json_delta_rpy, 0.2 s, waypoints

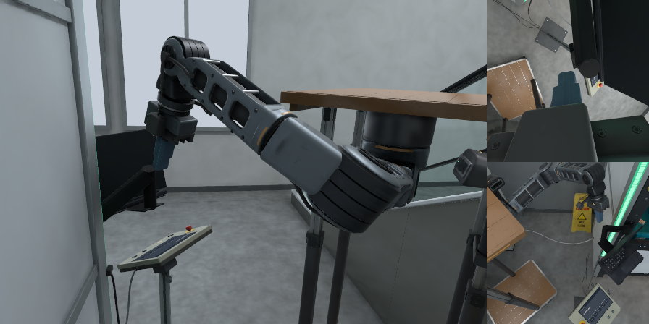R 710 -380 1372, 0 -34 -94, 0 -94 34, 0. Camera 1123 124 1558, -79 -55 -27, -58 81 4

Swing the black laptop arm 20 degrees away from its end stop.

{"arm": {"position": {"x": 0.6, "y": -0.8, "z": -12.6}, "rotation": {"roll": 0.1, "pitch": 0.0, "yaw": 0.0}, "grip": 0.01}}
